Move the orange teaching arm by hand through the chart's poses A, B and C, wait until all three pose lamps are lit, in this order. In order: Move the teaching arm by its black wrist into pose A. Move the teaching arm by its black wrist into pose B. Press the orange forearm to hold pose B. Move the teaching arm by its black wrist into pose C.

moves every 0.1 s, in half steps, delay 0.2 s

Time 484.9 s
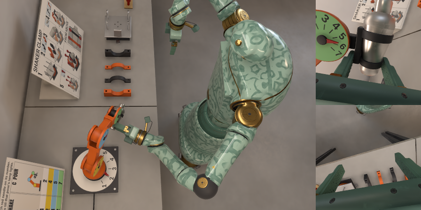C566 R539768450500600500498500400110e560719519 L474789353410500543501600502056e568756283

L497474468444502527500
L499476474453502525500
L501480483464502520500
L501484488473502515500
L504492495486500509500
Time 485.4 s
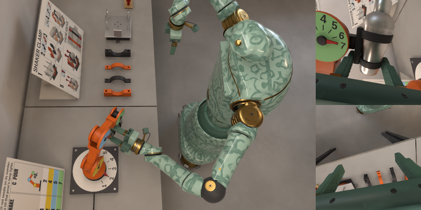C566 R539768451500600500498500400110e559719519 L471783344411500546478588457056e572750280

hold
hold
L503500500
L500498500499500502514
L500500500499500502511
hold
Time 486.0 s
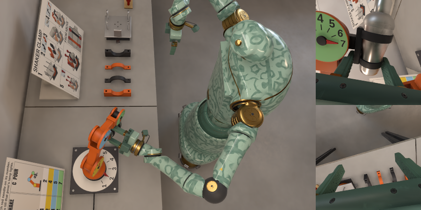C566 R540768450500600500498500400110e559719519 L471782344411500546475584452056e572750280

L502492504
hold
L497492498503500500500
L497488490507500498500
L512492484506500499500
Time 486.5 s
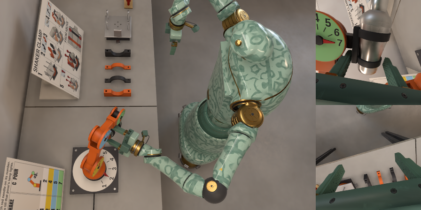C566 R539768450500600500498500400110e559719519 L471783343411500546475584452066e572750280

L531500479
L551502473
L562500469
L563500467500500500500
L559502469
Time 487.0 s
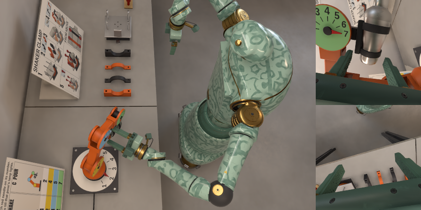C566 R539768450500600500498500400110e559719519 L478782338411499546475586455067e583750275

L545500477
L532500484
L516500492
hold
hold
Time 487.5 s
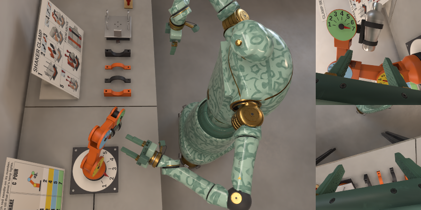C566 R540768450500600500498500400110e559719519 L491782331411499545476586455067e595750272

hold
hold
hold
hold
hold
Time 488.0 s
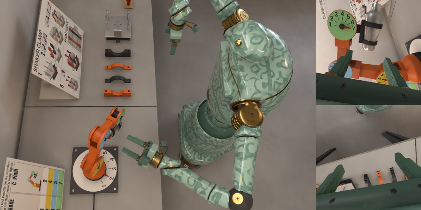C566 R540768450500600500498500400110e559719519 L491782331411499546475586455067e595750272

hold
hold
hold
hold
hold
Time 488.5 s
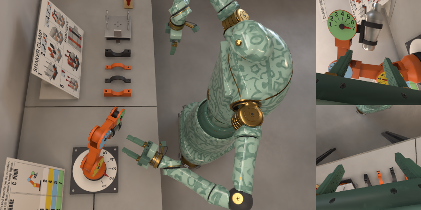C566 R540768450500600500498500400110e559719519 L491782331411499546475586455067e595750272

hold
hold
hold
hold
